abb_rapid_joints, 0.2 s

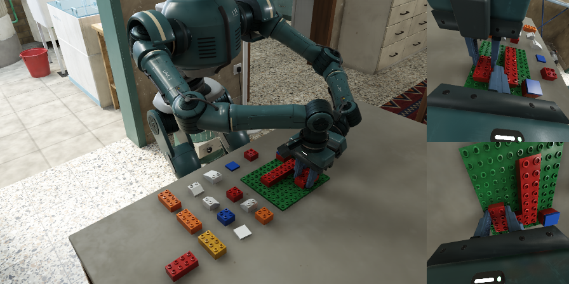R joints 71 13 -70 61 -108 96 135, 548 -80 26, -11 4 -99, -99 2 11, 31. L joints 58 25 -74 73 -54 47 -77, 516 -43 40, -1 -92 -40, -100 1 -1, 0. Torso joints 341. Base. Camera 952 -687 626, -66 50 -56, 63 78 -4
T_ROB_R: MoveAbsJ [70.7,13.2,-70.1,60.7,-107.9,96.5,135.1], vmax, fine, tool0;
T_ROB_R: g_MoveTo 30.6;
T_ROB_L: MoveAbsJ [57.8,25.5,-73.5,73.2,-54.3,46.6,-77.0], vmax, fine, tool0;
T_ROB_L: g_MoveTo 0.0;
Set_torso [341.2];
Set_base [0.0,0.0,0.0];

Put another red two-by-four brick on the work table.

T_ROB_R: MoveAbsJ [71.1,12.6,-68.5,56.9,-105.4,97.1,131.9], vmax, fine, tool0;
T_ROB_R: g_MoveTo 1.0;
T_ROB_L: MoveAbsJ [57.7,25.2,-74.4,72.4,-55.1,46.6,-76.7], vmax, fine, tool0;
